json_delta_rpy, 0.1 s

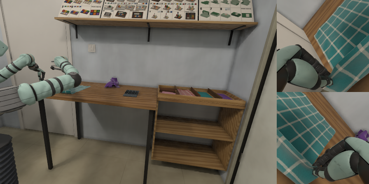R 713 -131 896, -4 0 -100, 100 1 -4, 0, tips 13 34 105, 19 42 105, 4 40 105. L 714 125 898, -3 0 -100, -100 2 3, 0, tips 11 -32 105, 14 -42 105, 3 -40 105. Base. Camera -297 -844 1158, 95 13 -27, 15 -99 6

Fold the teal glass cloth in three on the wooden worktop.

{"right": {"position": {"x": 6.5, "y": -0.7, "z": 0.7}, "rotation": {"roll": 0.0, "pitch": 2.1, "yaw": 0.0}}, "left": {"position": {"x": 6.7, "y": -0.4, "z": 1.1}, "rotation": {"roll": -0.1, "pitch": 2.1, "yaw": 0.0}}}
